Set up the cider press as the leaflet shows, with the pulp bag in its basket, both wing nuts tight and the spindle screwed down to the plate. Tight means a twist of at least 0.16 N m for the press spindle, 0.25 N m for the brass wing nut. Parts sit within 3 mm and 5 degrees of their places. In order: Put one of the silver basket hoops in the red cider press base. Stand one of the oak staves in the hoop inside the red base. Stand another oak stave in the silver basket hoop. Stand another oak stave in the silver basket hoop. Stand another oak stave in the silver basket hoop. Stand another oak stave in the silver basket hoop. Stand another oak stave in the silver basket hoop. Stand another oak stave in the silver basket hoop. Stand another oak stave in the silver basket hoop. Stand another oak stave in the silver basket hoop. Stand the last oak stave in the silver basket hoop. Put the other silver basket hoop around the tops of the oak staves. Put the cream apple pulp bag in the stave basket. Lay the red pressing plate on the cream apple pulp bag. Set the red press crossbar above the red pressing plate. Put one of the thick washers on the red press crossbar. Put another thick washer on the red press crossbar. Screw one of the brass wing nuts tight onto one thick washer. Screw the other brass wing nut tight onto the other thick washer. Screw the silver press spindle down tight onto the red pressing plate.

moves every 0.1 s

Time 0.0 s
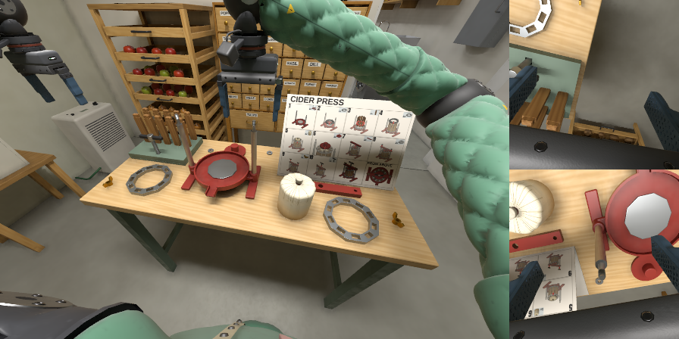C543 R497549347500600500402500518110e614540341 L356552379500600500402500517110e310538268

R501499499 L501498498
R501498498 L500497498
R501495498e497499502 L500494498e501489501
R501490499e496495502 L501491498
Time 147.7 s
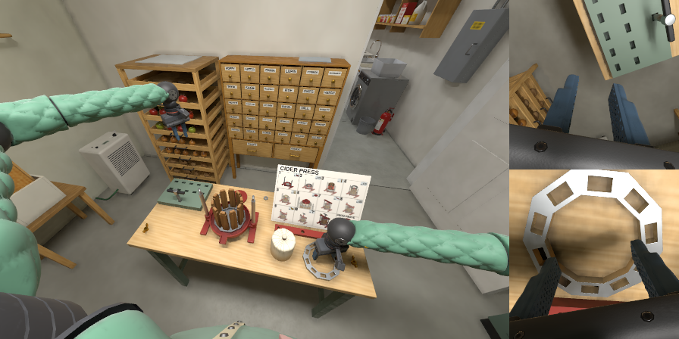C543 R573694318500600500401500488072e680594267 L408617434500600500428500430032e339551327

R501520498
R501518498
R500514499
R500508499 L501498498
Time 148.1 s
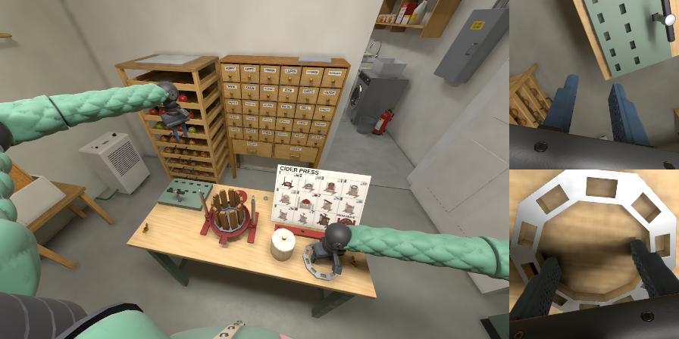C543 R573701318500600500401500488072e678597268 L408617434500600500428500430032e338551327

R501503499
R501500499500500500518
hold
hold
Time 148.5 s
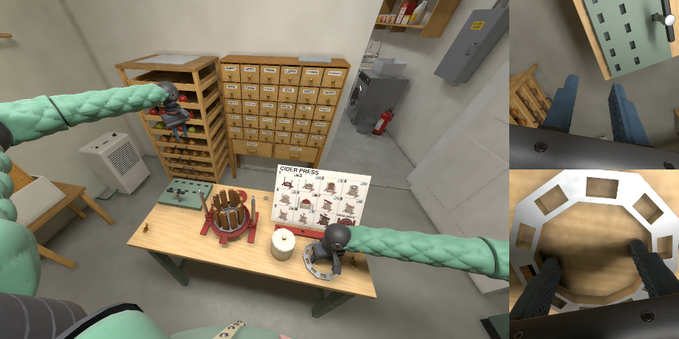C543 R573702318500600500401500488082e678598268 L408617434500600500428500430032e338551327

hold
hold
hold
R500493498
R500482498
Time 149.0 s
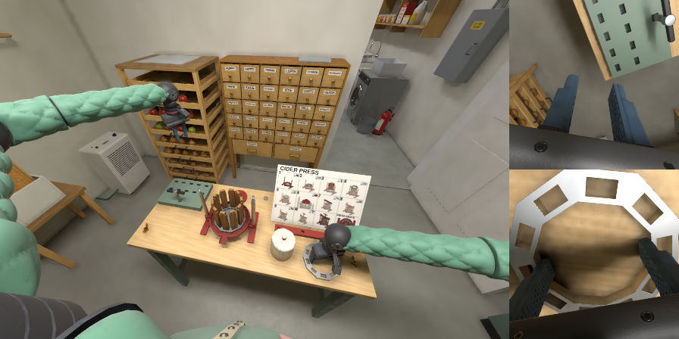C543 R573701318500600500401500488087e678598268 L408617434500600500428500430032e338551327

R501475499
R501476499e503487503
R500483499
hold
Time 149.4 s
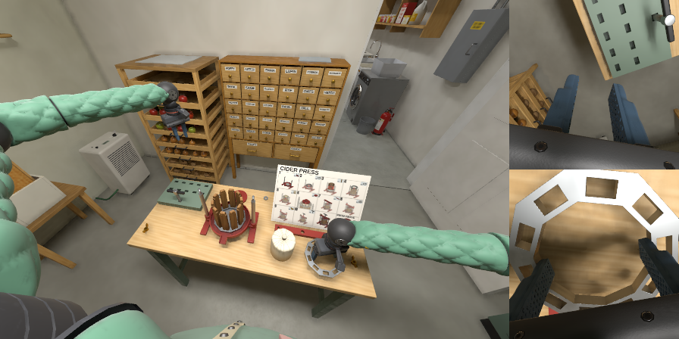C543 R573692318500600500401500488087e680593267 L408617434500600500428500430032e338551327

R501497499
hold
hold
hold
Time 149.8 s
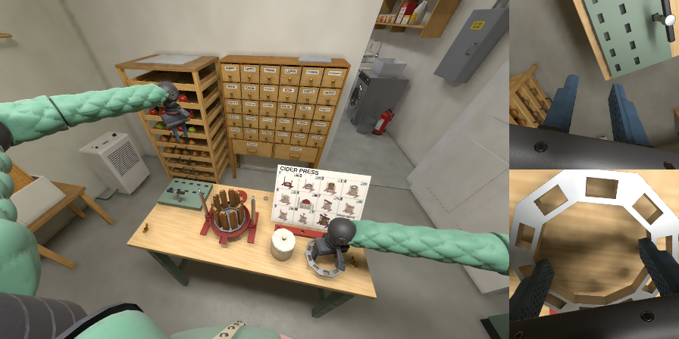C543 R573692318500600500401500488087e680593267 L408617434500600500428500430032e338551327

R500481499
R499462500
R496449501
R493445502
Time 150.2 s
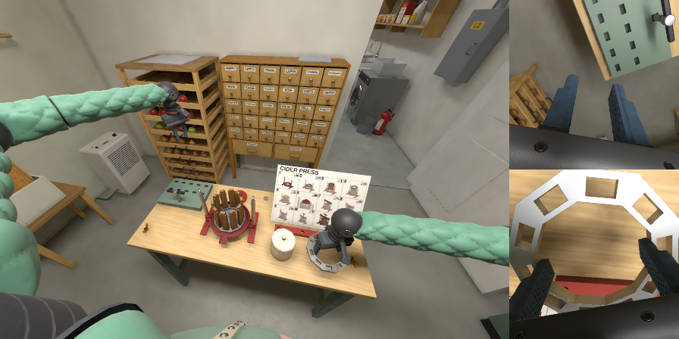C543 R572679318500600500401500488087e681588267 L408617434500600500428500430032e338551327

R489444504
R484446507e495481522
R477449509e489482532
R472453511
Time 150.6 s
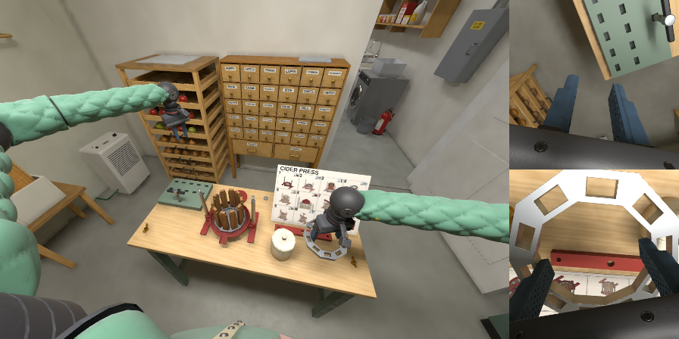C543 R565656321500600500401500488087e680580274 L408617434500600500428500430032e338551328

R466456514
R461461516
R458469517500499500500
R455474519
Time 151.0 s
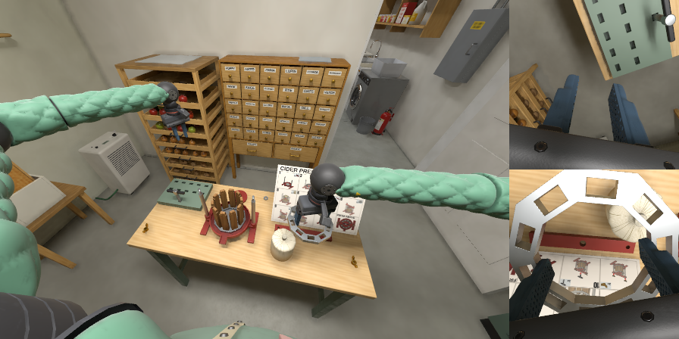C543 R546639329500600500401500487087e670576293 L408618434500600500428500430032e339551327

R452479520e459494553
R452484520e457496549
R451488519
R450489520501499500500
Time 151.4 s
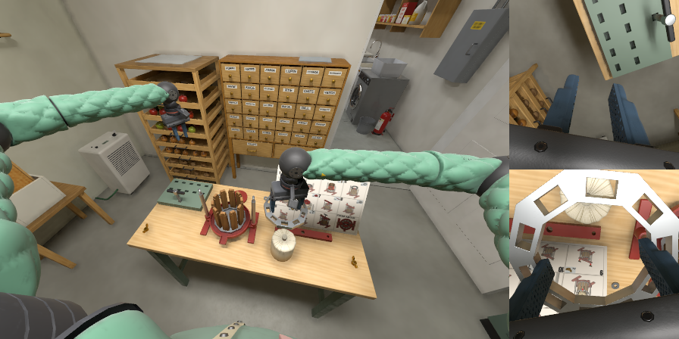C543 R525633338500600500401500487087e651575315 L409618433500600500428500430032e339551327

R450491520
R449491521
R450493521500499501500
R450495521
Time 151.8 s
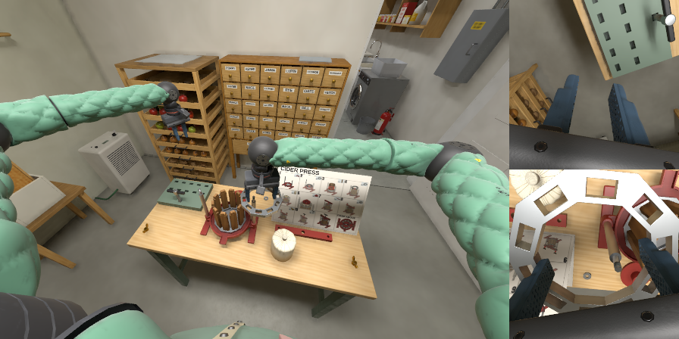C543 R506631347500600500401500486087e631575330 L409618433500600500428500430032e339550326

R449498521
R449501521
R452506520
R454513518501499501500
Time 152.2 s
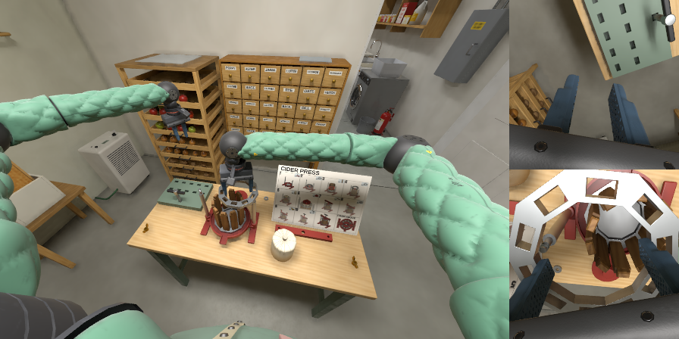C543 R481633357500600500401500485087e609576341 L409618433500600500428500430032e340550326

R462523515
R471531512
R484530507
R495525502
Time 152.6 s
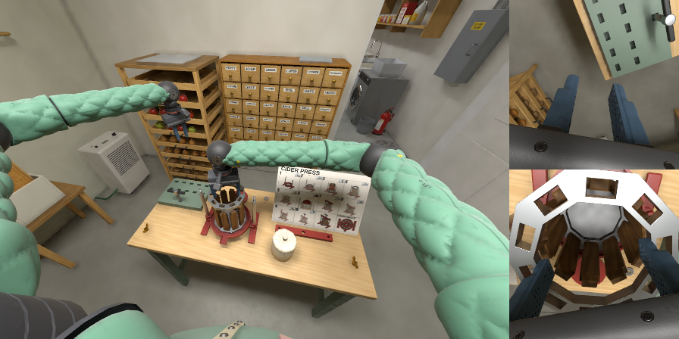C543 R471645362500600500401500485087e596583344 L410618433500600500428500430032e340550326

R501514499
hold
hold
hold
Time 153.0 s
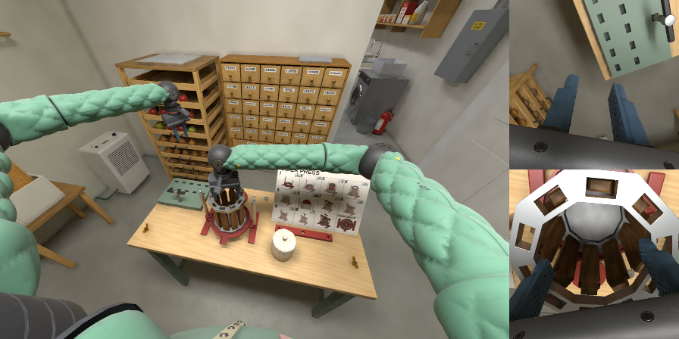C543 R470648362499600500401499485087e595585344 L409617433500600500428500430032e339550326

R500502499
R501506499500501500500
R501507498
R501507498
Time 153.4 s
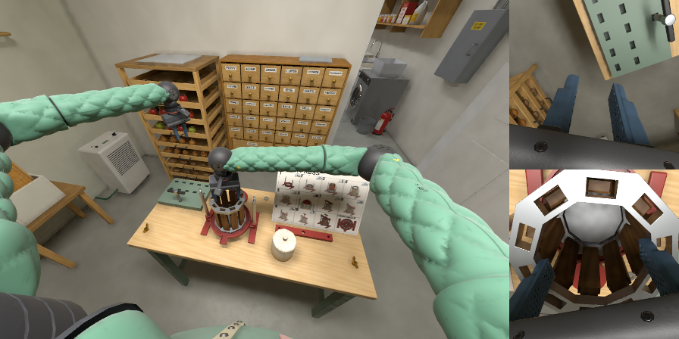C543 R470651362500600500401500486087e596586343 L409618433500600500428500430032e340550326

R501507498
R501507498
R501506499
R501506499
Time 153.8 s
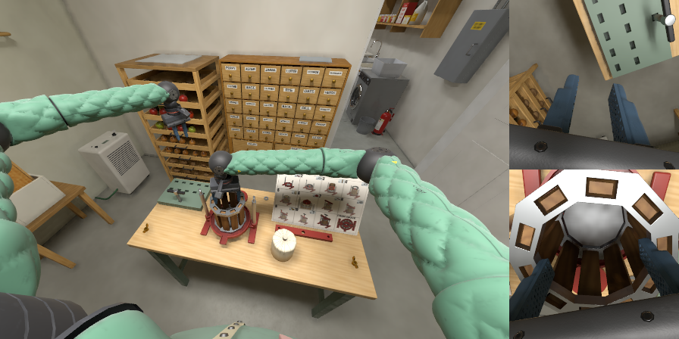C543 R470655362499600500401499486087e595588343 L409618433500600500428500430032e340550326

R501503499
hold
hold
R500499499500500500490
R500499499500500500490
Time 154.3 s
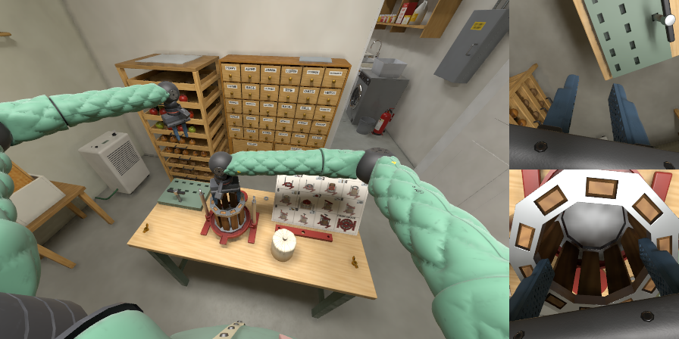C543 R470655362500600500401500486087e595588343 L409618433500600500428500430032e340550327

R501499499500500500490
hold
R501498498500500500495
hold
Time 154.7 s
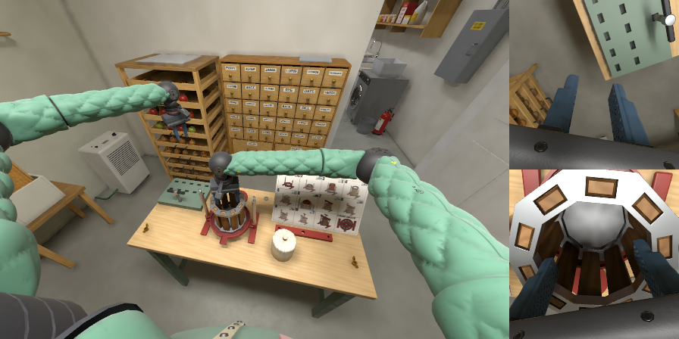C543 R470655362500600500401500486077e595588343 L409618433500600500428500430032e340550326

hold
hold
R501491499
R501477499
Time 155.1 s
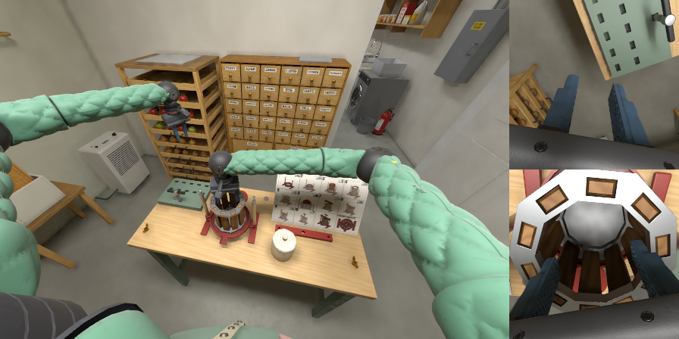C543 R471653362500600500401500486072e595588343 L409618433500600500428500430032e340550326

R503463498501500500497
R507455495500500500507
R516459489500500500496
R529468482
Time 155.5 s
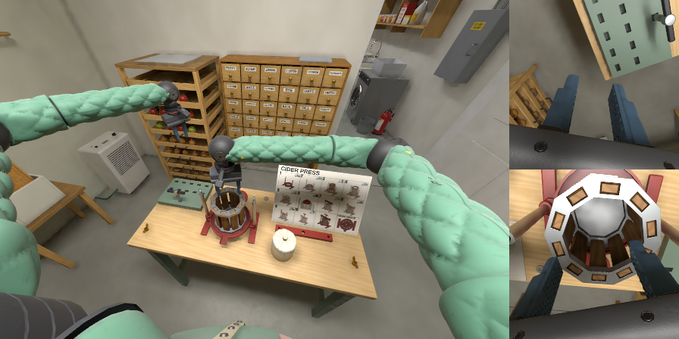C543 R474638360500600501401500486069e599579344 L409618433500600500428500430032e340550326

R539481478500500500492
R545492476
R546502474499500500497
R545509474
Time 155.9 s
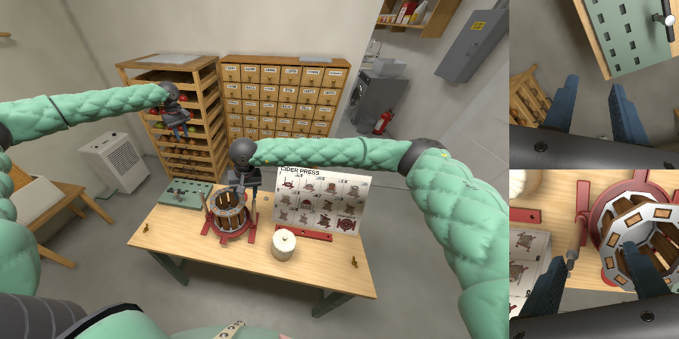C543 R493634349499600501401499486058e617577338 L409617433500600500428500430032e339550327

R543512475500500500497
R542515475
R542517475
R542519475499500499500
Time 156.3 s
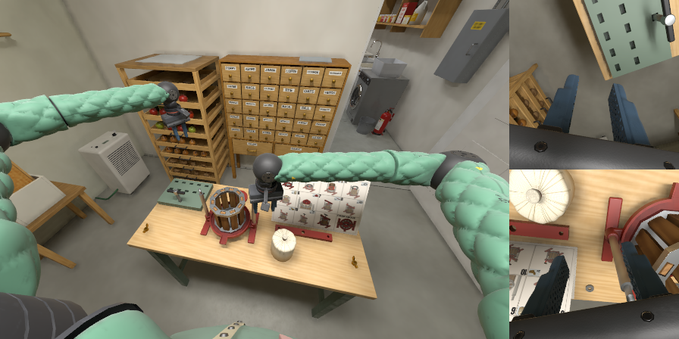C543 R511641339499600501401499486055e634580327 L409618433500600500428500430032e339550327

R542521477499500499494
R540525477
R534527480500500500500
R528532483
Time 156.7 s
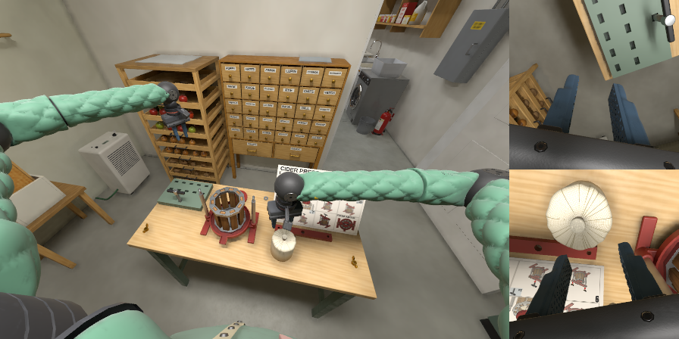C543 R526653331500600500401500485049e649585314 L409617433500600500428500430032e339550327

R519530489500500500496
R510525494
R504517497
hold
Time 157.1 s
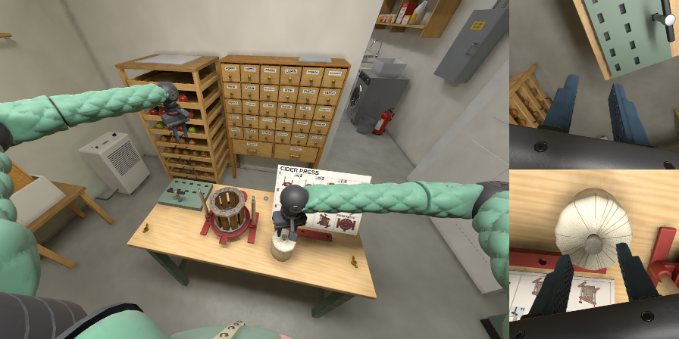C543 R530663329500600500401500486045e653590309 L408618433500600500428500430032e339551327

hold
R501498499
hold
R501504499
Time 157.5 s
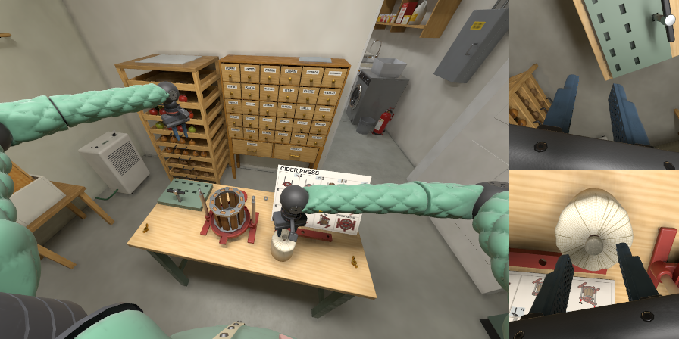C543 R530663329500600500401500486045e654590308 L409618433500600500428500430032e339551327

R501513498
R501517498
R501516499
R501513499
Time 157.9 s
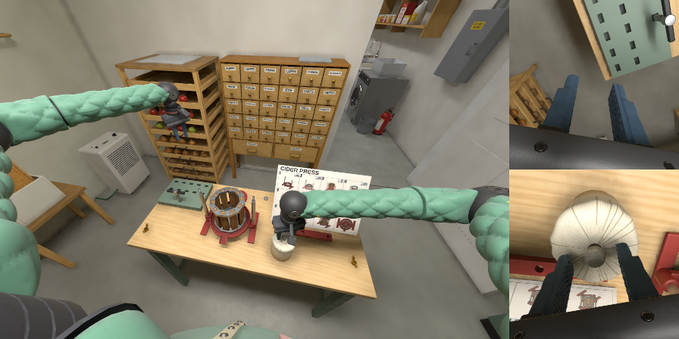C543 R530670329500600500401500486045e653594308 L409618433500600500428500430032e339551327

R501511499
R500507498
hold
hold
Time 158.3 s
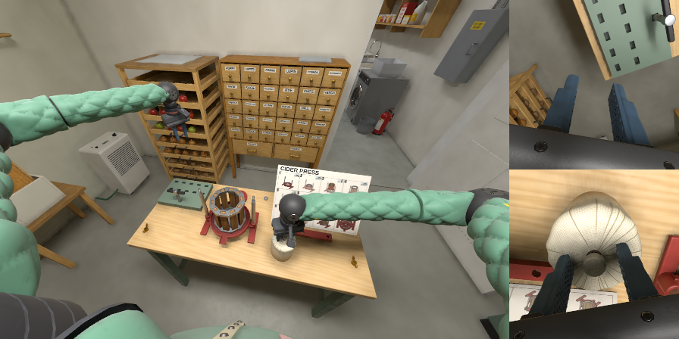C543 R530673328500600500401500486045e653596307 L409618433500600500428500430032e339551327

R501499499500500500460
R501499499500500500460
R501499499500500500460
R501499499501500500468
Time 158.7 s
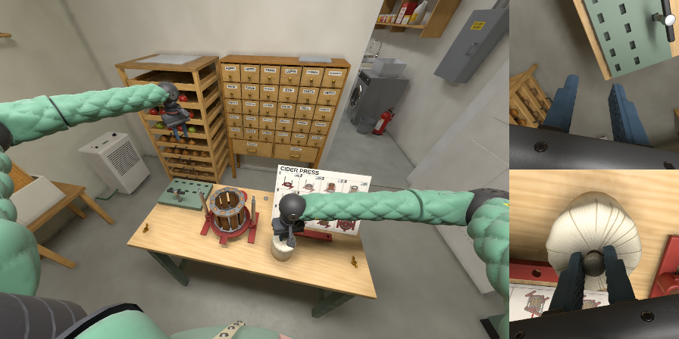C543 R530673328500600500401500485020e653596307 L409618433500600500428500430032e339551327

hold
R501499499500500500500
R501497499
R501489499
R501479499
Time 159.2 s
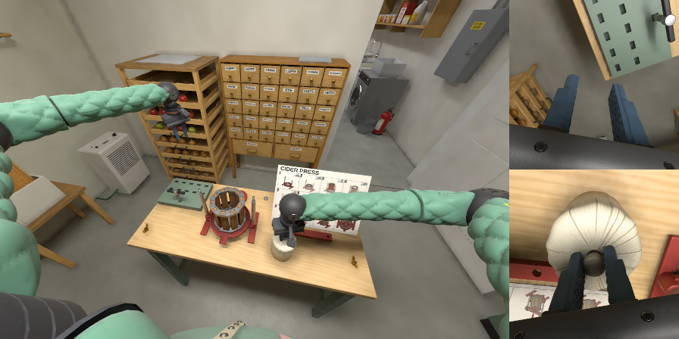C543 R531672328500600500401500486020e653595307 L409618433500600500428500430032e339550327

R500475499
R500477498
R500485499
R501492499
